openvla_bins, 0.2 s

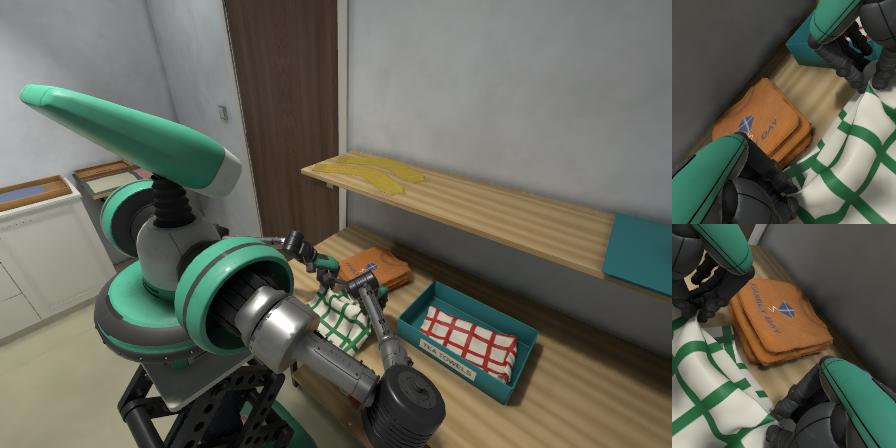R 95 261 931, 2 85 52, 37 -49 79, 0, tips 17 34 123, 21 50 125, 3 45 124, -13 48 122, -28 50 110. L -23 209 1029, 2 86 51, -91 23 -35, 0, tips 16 -39 122, 21 -52 126, 2 -47 125, -13 -47 122, -28 -49 110. Base. Camera 786, -1 -86 -51

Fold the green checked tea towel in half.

121 101 118 133 129 126 0 128 128 128 128 128 128 128 128 128 128 128 128 128 128 128 121 101 119 129 131 124 0 128 127 128 128 128 128 128 128 128 128 128 128 128 128 128 128 128 128
